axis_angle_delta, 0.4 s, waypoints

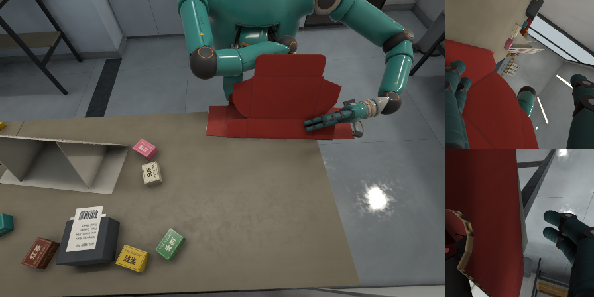R 341 157 804, 33 26 -91, -94 1 -34, 60, tips 0 -39 145, 12 37 147, -12 38 147. L 508 193 913, 26 -96 -11, 48 3 87, 126, tips 0 75 146, 12 -74 146, -12 -71 147. Base. Camera 959 -71 1491, -51 -6 -86, -5 100 -4

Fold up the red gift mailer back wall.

right position: 0.0 -0.1 -0.9; rotation: -0.10 0.99 0.14 2.3; gripper: 4.5; thumb: 0.0 0.5 0.1; index: 0.0 0.0 0.0; middle: 0.0 0.0 0.0
left position: -1.1 -0.2 -0.6; rotation: -0.11 -0.99 0.01 3.4; index: 0.0 0.1 0.0; middle: 0.0 -1.6 -0.8
base: 0.0 0.0 0.0
